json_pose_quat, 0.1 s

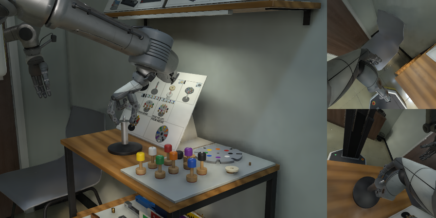R 543 42 913, 1 -1 -100, -83 56 -2, 33, tips 15 26 134, 26 75 135, 7 75 135, -11 47 60. L 390 372 1003, 9 -50 -86, -20 -86 47, 104, tips 9 10 133, 25 -112 135, 6 -113 135, -11 -113 131. Base. Camera -110 -1051 1238, 59 78 -22, 79 -61 -1
{"right": {"position": [0.543, 0.042, 0.913], "rotation": [0.002, -0.467, 0.884, -0.008], "gripper": 0.033, "thumb": [0.015, 0.026, 0.134], "index": [0.026, 0.075, 0.135], "middle": [0.007, 0.075, 0.135], "ring": [-0.011, 0.047, 0.060]}, "left": {"position": [0.390, 0.372, 1.003], "rotation": [0.252, 0.962, -0.084, 0.068], "gripper": 0.104, "thumb": [0.009, 0.010, 0.133], "index": [0.025, -0.112, 0.135], "middle": [0.006, -0.113, 0.135], "ring": [-0.011, -0.113, 0.131]}, "base": [0.000, 0.000, 0.000]}

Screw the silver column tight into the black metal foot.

{"right": {"rotation": [0.001, -0.258, 0.966, -0.002], "gripper": 0.018, "thumb": [0.016, 0.038, 0.131], "index": [0.025, 0.069, 0.134], "middle": [0.007, 0.071, 0.133]}, "left": {"position": [0.390, 0.373, 1.002], "rotation": [0.251, 0.962, -0.084, 0.068]}}
